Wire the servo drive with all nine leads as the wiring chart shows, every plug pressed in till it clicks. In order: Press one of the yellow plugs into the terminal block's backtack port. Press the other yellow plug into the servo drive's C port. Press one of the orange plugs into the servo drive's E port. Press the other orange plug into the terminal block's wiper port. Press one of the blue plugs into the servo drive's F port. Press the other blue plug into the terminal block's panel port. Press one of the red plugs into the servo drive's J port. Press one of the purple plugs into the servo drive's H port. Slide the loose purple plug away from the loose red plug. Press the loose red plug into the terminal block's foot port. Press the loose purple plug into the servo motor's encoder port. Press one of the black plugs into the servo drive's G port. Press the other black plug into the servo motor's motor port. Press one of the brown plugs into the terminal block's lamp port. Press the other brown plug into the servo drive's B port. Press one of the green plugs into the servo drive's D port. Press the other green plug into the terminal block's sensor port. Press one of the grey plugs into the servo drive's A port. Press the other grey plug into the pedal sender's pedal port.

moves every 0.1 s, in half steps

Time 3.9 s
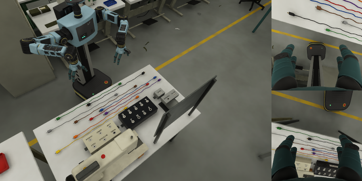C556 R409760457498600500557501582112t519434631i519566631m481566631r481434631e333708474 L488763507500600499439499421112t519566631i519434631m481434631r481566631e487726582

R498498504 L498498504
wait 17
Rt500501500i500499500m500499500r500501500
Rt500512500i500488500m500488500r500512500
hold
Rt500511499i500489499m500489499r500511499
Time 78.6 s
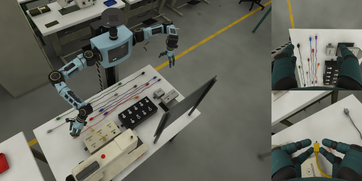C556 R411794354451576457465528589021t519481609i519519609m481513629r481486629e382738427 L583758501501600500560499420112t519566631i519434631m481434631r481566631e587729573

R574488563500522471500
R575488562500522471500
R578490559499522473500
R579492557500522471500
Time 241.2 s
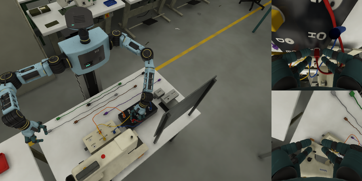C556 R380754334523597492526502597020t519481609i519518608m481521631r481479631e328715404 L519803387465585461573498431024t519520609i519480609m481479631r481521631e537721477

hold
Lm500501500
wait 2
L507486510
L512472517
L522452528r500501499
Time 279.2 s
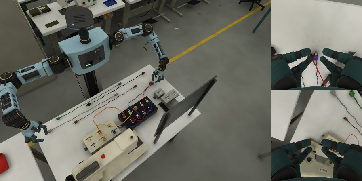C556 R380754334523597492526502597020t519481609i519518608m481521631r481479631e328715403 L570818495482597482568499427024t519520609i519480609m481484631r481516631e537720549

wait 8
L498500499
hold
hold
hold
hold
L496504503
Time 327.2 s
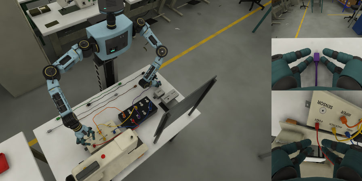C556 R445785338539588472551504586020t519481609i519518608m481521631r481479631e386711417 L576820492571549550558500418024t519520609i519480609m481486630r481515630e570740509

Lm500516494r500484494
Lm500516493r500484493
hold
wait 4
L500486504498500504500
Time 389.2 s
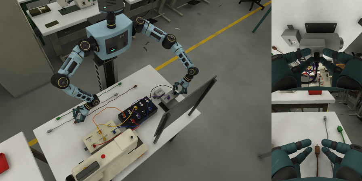C556 R401815388432549446437497577020t519481609i519518608m481521631r481479631e395725414 L606791443461587468560498420024t519520609i519480609m481487629r481513629e583724519

L501512503
hold
L498510504
L498512504
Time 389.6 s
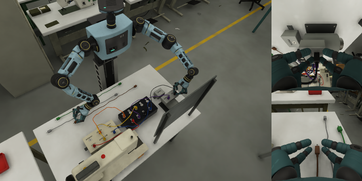C556 R401815388432549446437497577020t519481609i519518608m481521631r481479631e395725414 L606792443461587468560498420024t519520609i519480609m481487629r481513629e582724519

hold
L499514502
hold
hold
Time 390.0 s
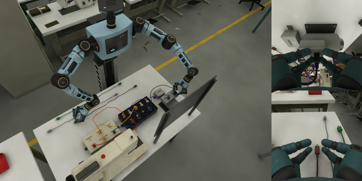C556 R401815388432549446437497577020t519481609i519518608m481521631r481479631e395725414 L606792443461587468560498420024t519520609i519480609m481487629r481513629e582724519

L499512502
L498514504
hold
hold
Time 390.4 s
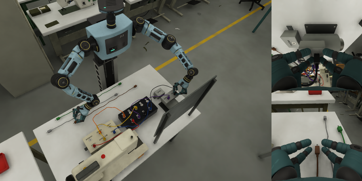C556 R401815388432549446437497577020t519481609i519518608m481521631r481479631e395725414 L606793443461587468560498420024t519520609i519480609m481487629r481513629e582724519

hold
L501500503500500500500
L499502502
L499504502501500498500
hold
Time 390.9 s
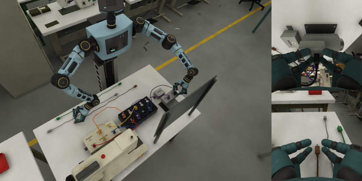C556 R401815388432549446437497577020t519481609i519518608m481521631r481479631e395725414 L606793443461587468560497420024t519520609i519480609m481487629r481513629e582724519

L499502502
L499500502
L498498504
hold
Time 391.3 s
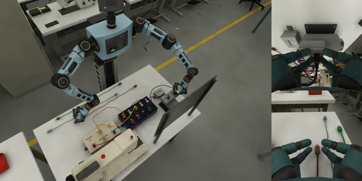C556 R401815387432549446437497577020t519481609i519518608m481521631r481479631e395725414 L606793443462587468560497420024t519520609i519480609m481487629r481513629e582724519

hold
hold
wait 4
Lm500491499r500509499
Lm500493498r500508499
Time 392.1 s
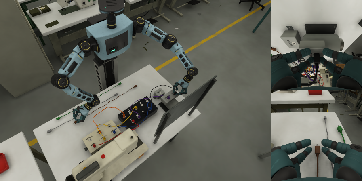C556 R401815387432549446437497577020t519481609i519518608m481521631r481479631e395725414 L606793444462587469560498420024t519520609i519480609m481486629r481515629e583724520

Lr500507498
L499498502m500493500r500506500
Lm500497503r500502502
Lm500500503r500500503
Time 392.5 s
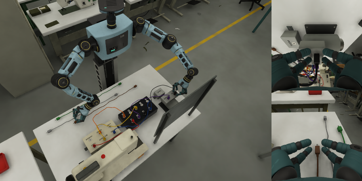C556 R401815387432549446437497577020t519481609i519518608m481521631r481479631e395725414 L606793444462587469560498420024t519520609i519480609m481478628r481523628e583724520

Lm500501503
hold
hold
L505486509
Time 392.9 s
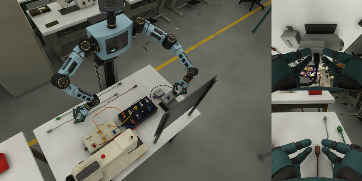C556 R401815387432549446437497577020t519481609i519518608m481521631r481479631e395725414 L606793443462587469560498420024t519520609i519480609m481479631r481522631e583724520

L511472514
L522452524
L529438531
L539426540
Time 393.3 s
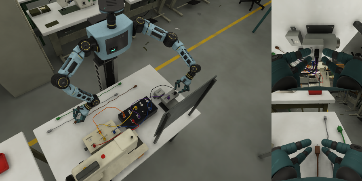C556 R401815387432549446437497577020t519481609i519518608m481521631r481479631e395725414 L610785447462587469560497420024t519520609i519480609m481479631r481521631e585721523

L540422547
L538420560
L534422573
L531432585
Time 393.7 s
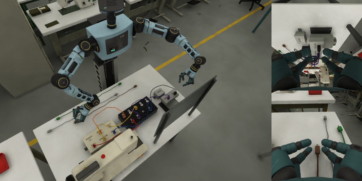C556 R401815387432549446437497577020t519481609i519518608m481521631r481479631e395725414 L617772457462587468560497420024t519520609i519480609m481479631r481521631e588715531

L530442591
L530460596
L534474598
L535484600
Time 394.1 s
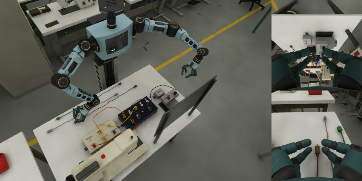C556 R401815388432549446437497577020t519481609i519518608m481521631r481479631e395725414 L622766472462587468560497420024t519520609i519480609m481479631r481521631e589712543

L537486601
L536490603
L536492603
L533496599
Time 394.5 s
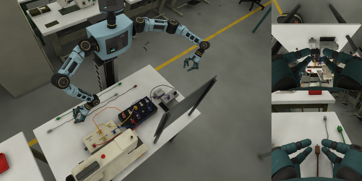C556 R402815388432549446437497577020t519481609i519518608m481521631r481479631e395725414 L628764487462587468560497420024t519520609i519480609m481479631r481521631e589711552

L530498591
L524498577
L519498559
L511498538
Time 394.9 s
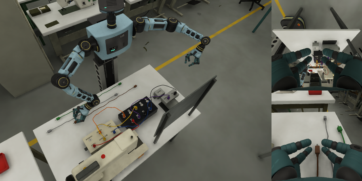C556 R402815388432549446437497577020t519481609i519518608m481521631r481479631e395725414 L633764501462587468560497420024t519520609i519480609m481479631r481521631e588711557

hold
hold
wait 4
L496498498
hold
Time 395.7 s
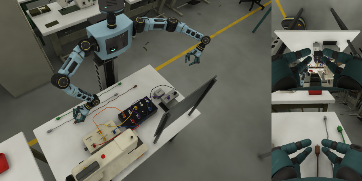C556 R402815388432549446437497577020t519481609i519518608m481521631r481479631e395725414 L634764502462587469560498420024t519520609i519480609m481479631r481521631e588711557

hold
hold
hold
R497502501
R496504500
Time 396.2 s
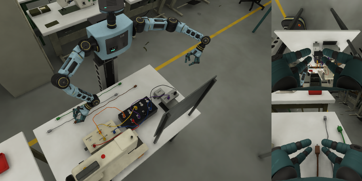C556 R402815388432549446437497577020t519481609i519518608m481521631r481479631e395725414 L634764502462587469560498420024t519520609i519480609m481479631r481521631e588711557

R493508501
R491512500
R491512500
R494512499
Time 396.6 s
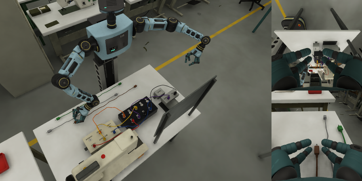C556 R400817387432549446437497577020t519481609i519518608m481521631r481479631e395725414 L634764502462587469560498420024t519520609i519480609m481479631r481521631e588711557

R496512500
R497514501
R499514502
R499514502
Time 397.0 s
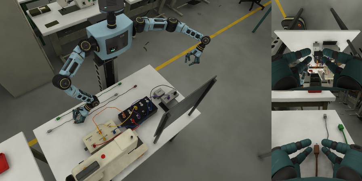C556 R400819387431549446437497577020t519481609i519518608m481521631r481479631e397727414 L634764502462587469560498420024t519520609i519480609m481479631r481521631e588711557

R499512502
R499512502
R499512502
hold
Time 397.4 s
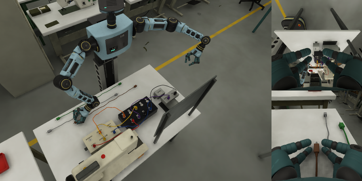C556 R400821387431549446437497577020t519481609i519518608m481521631r481479631e398728414 L634764502462587469560498420024t519520609i519480609m481479631r481521631e588711557

hold
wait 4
R496500498
hold
hold
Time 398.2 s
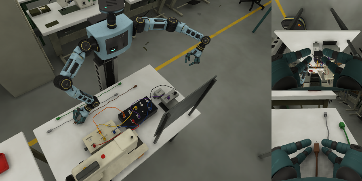C556 R400822387432549446437497577020t519481609i519518608m481521631r481479631e398728414 L634764502462587469560498420024t519520609i519480609m481479631r481521631e588711557

hold
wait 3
Rm500489499r500511499
Rm500484494r500516494
Rm500484494r500516494
